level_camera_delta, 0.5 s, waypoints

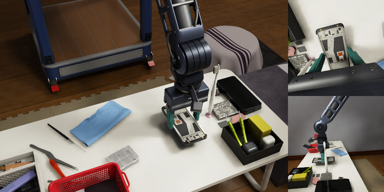R 110 669 635, 0 100 0, -93 0 -38, 73. Camera 716, 0 67 74, 100 1 0

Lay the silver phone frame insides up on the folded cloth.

R376496517501566500487
